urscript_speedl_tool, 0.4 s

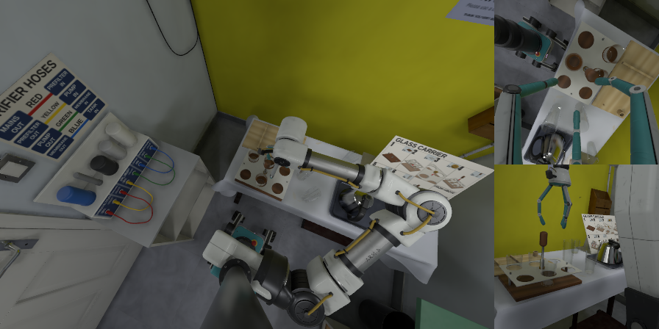R 128 740 275, -1 100 0, 44 0 90, 87, tips 0 -50 200, 43 25 199, -43 25 200. Base. Camera 993, 0 93 36, 100 0 0

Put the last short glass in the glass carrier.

speedl(in_tool([-0.185, 0.149, -0.004, 0.00, 0.00, -0.30]), a=5)
rq_move(127)
set_thumb([0.000, 0.000, 0.000])
set_index([0.000, 0.000, 0.000])
set_middle([0.000, 0.000, 0.000])
set_base([0.000, 0.000, 0.000])
